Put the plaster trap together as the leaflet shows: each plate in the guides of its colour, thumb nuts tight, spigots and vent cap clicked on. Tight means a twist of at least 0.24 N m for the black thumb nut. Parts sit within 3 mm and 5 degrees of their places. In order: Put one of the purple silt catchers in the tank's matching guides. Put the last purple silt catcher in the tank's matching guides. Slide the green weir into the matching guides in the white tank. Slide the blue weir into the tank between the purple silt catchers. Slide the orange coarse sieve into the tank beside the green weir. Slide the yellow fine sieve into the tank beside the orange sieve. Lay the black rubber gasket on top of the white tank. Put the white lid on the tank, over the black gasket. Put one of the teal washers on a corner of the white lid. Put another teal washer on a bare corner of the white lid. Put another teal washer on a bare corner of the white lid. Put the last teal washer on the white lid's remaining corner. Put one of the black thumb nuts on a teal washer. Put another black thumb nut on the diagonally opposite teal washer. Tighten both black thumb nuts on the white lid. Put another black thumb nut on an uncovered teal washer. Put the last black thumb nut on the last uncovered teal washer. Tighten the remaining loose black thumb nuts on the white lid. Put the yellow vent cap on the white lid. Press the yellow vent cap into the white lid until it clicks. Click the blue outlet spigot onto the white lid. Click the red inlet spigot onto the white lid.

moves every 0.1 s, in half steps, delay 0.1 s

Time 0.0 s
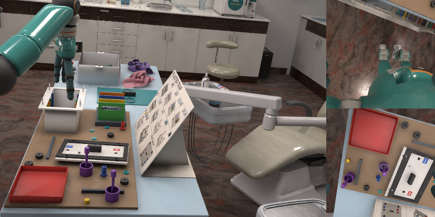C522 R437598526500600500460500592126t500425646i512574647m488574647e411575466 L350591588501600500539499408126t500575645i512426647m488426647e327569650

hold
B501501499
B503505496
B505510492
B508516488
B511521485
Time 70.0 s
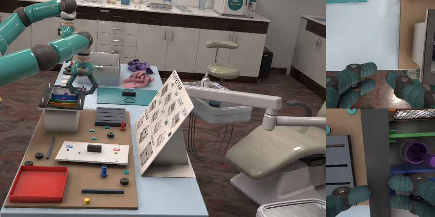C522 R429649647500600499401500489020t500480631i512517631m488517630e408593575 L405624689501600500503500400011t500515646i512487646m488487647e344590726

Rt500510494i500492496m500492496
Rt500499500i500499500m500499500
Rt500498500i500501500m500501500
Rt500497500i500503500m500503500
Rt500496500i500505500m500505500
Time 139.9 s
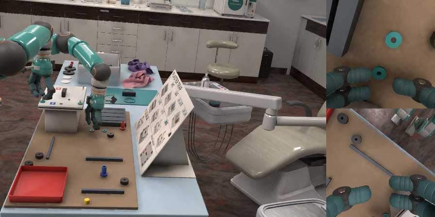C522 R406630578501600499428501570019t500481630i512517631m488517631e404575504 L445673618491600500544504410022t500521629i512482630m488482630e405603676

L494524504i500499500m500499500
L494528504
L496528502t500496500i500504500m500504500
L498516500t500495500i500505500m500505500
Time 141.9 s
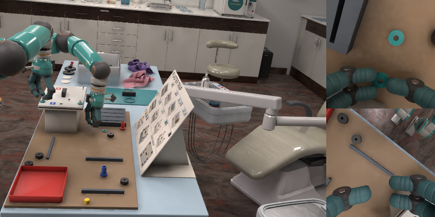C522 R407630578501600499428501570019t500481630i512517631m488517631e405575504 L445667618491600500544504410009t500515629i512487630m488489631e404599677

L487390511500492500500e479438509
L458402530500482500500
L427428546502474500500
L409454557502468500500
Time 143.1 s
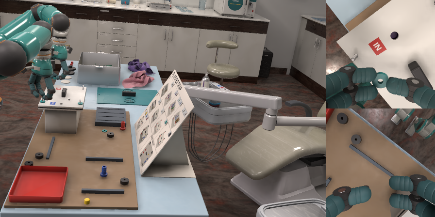C522 R406630577501600499428501570019t500481630i512517631m488517631e404575504 L396635649494600494588503453009t500515629i512487630m488489631e360583718

L469540514500490502500
L490534501
hold
hold
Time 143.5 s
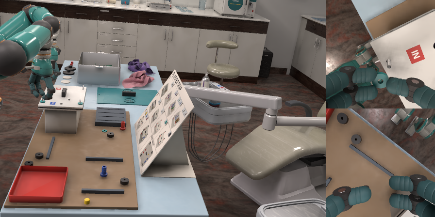C522 R407630578501600499428501570019t500481630i512517631m488517631e404575504 L390640652493600494591504459009t500515629i512487630m488489631e356585721

hold
L510506505500500498500
L518512509
L516516507500500498500
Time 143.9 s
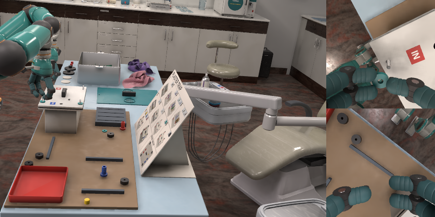C522 R406630578501600499428501570019t500481630i512517631m488517631e404575504 L391641653494600494591503459009t500515629i512487630m488489631e356586721

L512514505500500496500
L506514502
L502516500
L500520500
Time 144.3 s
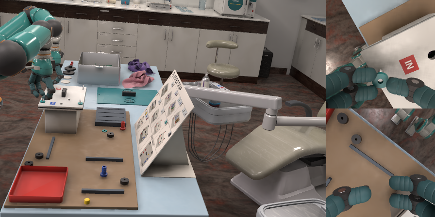C522 R406630578501600499428501570019t500481630i512517631m488517631e404575504 L393644654495600494591502459009t500515629i512487630m488489631e357587721

L500524500
L500516500
hold
hold
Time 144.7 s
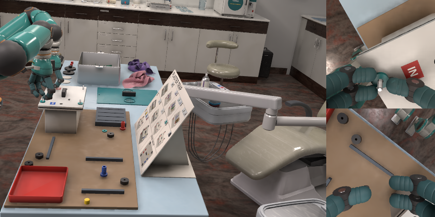C522 R407630578501600499428501570019t500481630i512517631m488517631e405575504 L393648653495600494591502459009t500515629i512487630m488489631e357588721

Lt500494497i500505498m500505498
Lt500498499i500502499m500502499
Lt500501500i500499500m500499500
Lt500503500i500498500m500498500
Lt500504500i500496500m500496500
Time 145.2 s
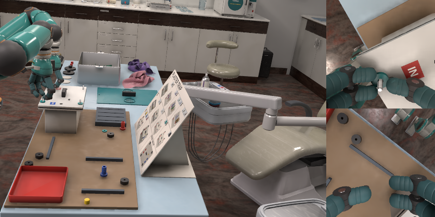C522 R406630578501600499428501570019t500481630i512517631m488517631e404575504 L393648653496600494591502459010t500515629i512487630m488489631e357588721

Li500496500m500493500
hold
hold
Li500499500
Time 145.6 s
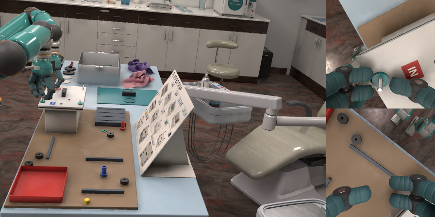C522 R406630578501600499428501570019t500481630i512517631m488517631e404575504 L393648653496600494591502459018t500519629i512483631m488484631e357588721

hold
L500496500
L500476502
L506452500
L525438491502498500500
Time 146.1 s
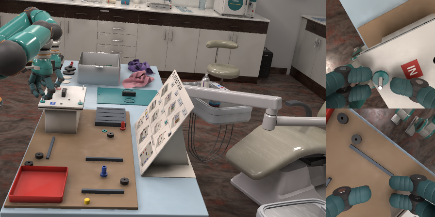C522 R407630578501600499428501570019t500481630i512517631m488517631e405575504 L393646654495600494591502459020t500519629i512483631m488482631e357587721

L547438481502496500500e540472470
L576470462502494500500e567472454
L599506449502492498500i500499500e587484441
L609524444504492498500e596496433
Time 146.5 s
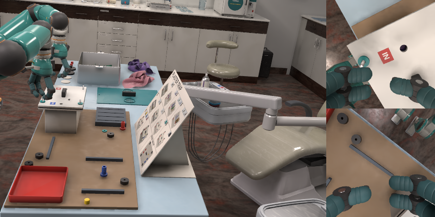C522 R406630578501600499428502570019t500481630i512517631m488517631e405575504 L403635649496600495592502462020t500519629i512483631m488482631e365582715

L609526444504492496500t500501500m500499499e590502429
L609526442502490496500i500499500e582504425
L609526442502490496500i500499500
L609528442504492496500t500501500m500499500
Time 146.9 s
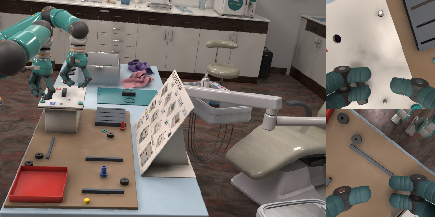C522 R407630578501600499428502570019t500481630i512517631m488517631e404575504 L426640637497600497595502468021t500520629i512482631m488482630e384582700

L607534444502492496500
L599552449502492496500
L584572459502492494500
L558594471
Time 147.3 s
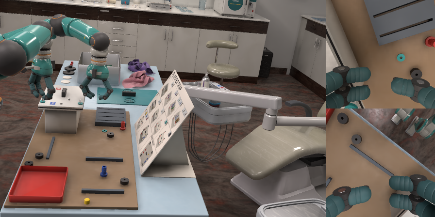C522 R407630577501600499428502570019t500481630i512517631m488517631e404575504 L451650624498600500597502474022t500520629i512481631m488481630e402590677

L533604484500498496500
L514594495
L504570500e508528498
L500536500
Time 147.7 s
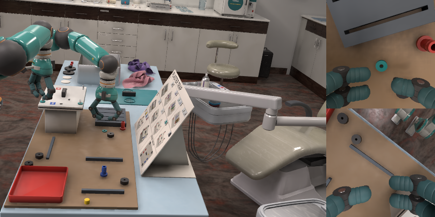C522 R407630578501600499428502570019t500481630i512517631m488517631e404575504 L457668621500600500597500476022t500520629i512481631m488481630e405599674

L500512500
hold
hold
L498512498
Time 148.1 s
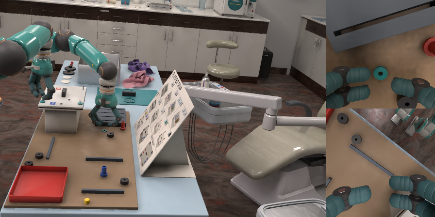C522 R406630578501600499428502570019t500481630i512517631m488517631e404575504 L457672621500600500597500476022t500520629i512481631m488481630e406600674

L498526496
L498532498
L500528500t500495500i500504500m500504500
L498518500i500505500m500505500
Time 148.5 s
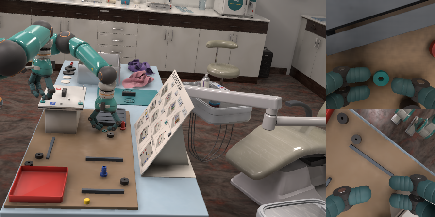C522 R407630578501600499428501570019t500481630i512517631m488517631e404575504 L457678620500600500597500476021t500520629i512481631m488481630e406603673

Lt500495500i500505500
L500504500t500497500i500505500m500505500
Lt500497500i500505500m500505500
L502502500i500505500
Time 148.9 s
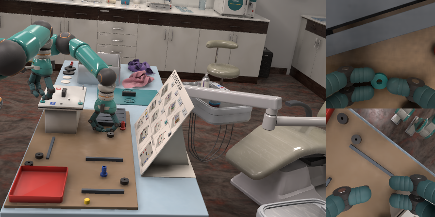C522 R406630578501600499428502570019t500481630i512517631m488517631e404575504 L457679620501600500597499476012t500515629i512486630m488486630e406603674

L500500500t500502500i500502500m500502500
L500500500t500499499i500502499m500502499
L502498500t500496497i500504498m500504498
L502496500t500493496i500505497m500505497
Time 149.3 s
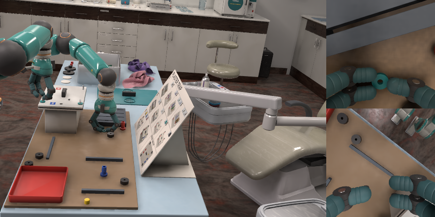C522 R406630578501600499428501570019t500481630i512517631m488517631e405575504 L457678620500600500597500476010t500515629i512488631m488488630e406603674

L500494500
L500490500t500492497i500506497m500506497
L500482500
L500472500
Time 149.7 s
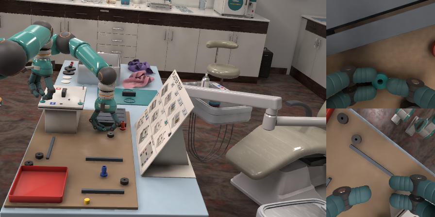C522 R406630578501600499428501570019t500481630i512517631m488517631e404575504 L457677620500600500597499476009t500515629i512488631m488488631e406603674

L498460500t500493496
L498436500
L498412502
L485400517
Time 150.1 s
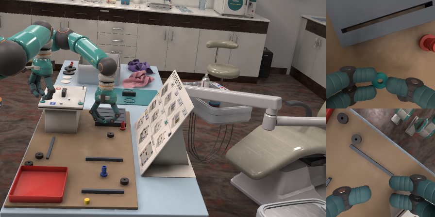C522 R407630578501600499428501570019t500481630i512517631m488517631e404575504 L457665620501600500597499476009t500514630i512488631m488488631e405598674

L466400534
L445418559e456448562
L430446578
L421460588
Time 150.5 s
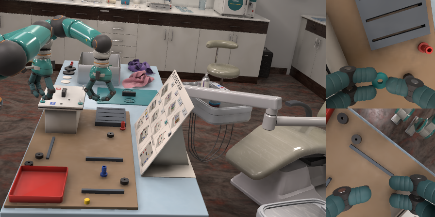C522 R407630577501600499428501570019t500481630i512517631m488517631e404575504 L448646630501600500597499476009t500514630i512488631m488488631e398587682

L419464590
L421468588
L427474580
L445492559
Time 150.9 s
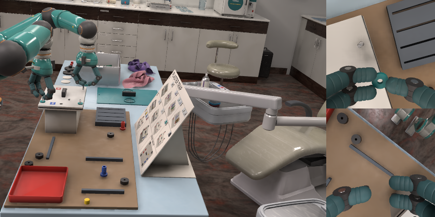C522 R406630578501600499428501570019t500481630i512517631m488517631e404575504 L431639649501600500597498476009t500514630i512488631m488488631e382583703

L466512538502500504500
L485514517
hold
hold
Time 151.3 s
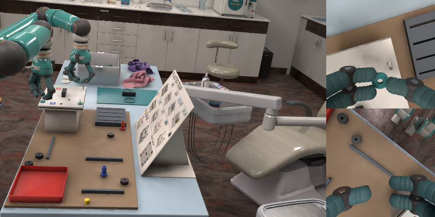C522 R407630578501600499428501570019t500481630i512517631m488517631e404575504 L425640656500600500597500476009t500514630i512488631m488488631e374584711

hold
L512508505498500498500e498500502
L520516507498500494500e498500502
L520518507498500494500
L514516503498500496500
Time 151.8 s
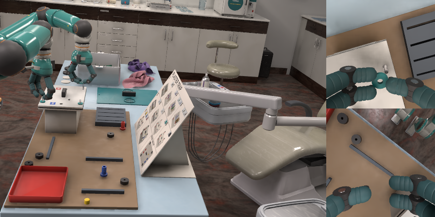C522 R407630578501600499428502570019t500481630i512517631m488517631e404575504 L427642657502600499597498476009t500514630i512488631m488488631e374585711

L508516502
L502516500
L500524500
L502530500
